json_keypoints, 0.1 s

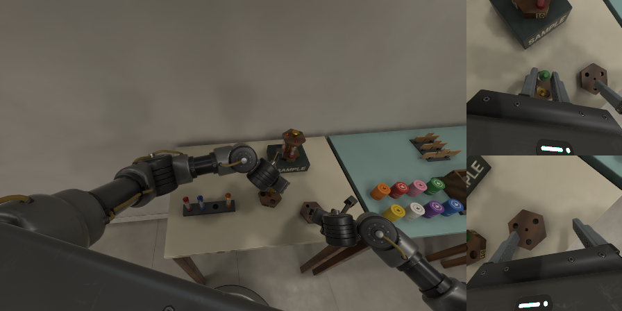R 479 -228 54, 54 -14 -83, -25 -97 0, 105. L 557 -38 99, 49 -27 -83, -48 -88 0, 27. Base. Head 15 51. Camera 124 19 756, 61 16 -78, 25 -97 0
{"right": {"points": [414.8, -211.4, 153.7, 494.8, -168.0, 53.7, 463.3, -288.6, 53.8]}, "left": {"points": [497.9, -5.6, 198.1, 545.4, -58.2, 98.5, 568.0, -17.1, 98.6]}, "base": [0.0, 0.0, 0.000], "head": [0.256, 0.894]}

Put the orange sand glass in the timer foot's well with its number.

{"right": {"points": [414.7, -211.4, 153.6, 494.8, -168.0, 53.7, 463.2, -288.6, 53.7]}, "left": {"points": [498.0, -6.0, 200.7, 545.3, -58.5, 100.9, 568.0, -17.5, 101.1]}, "base": [-0.2, 0.0, 0.000]}
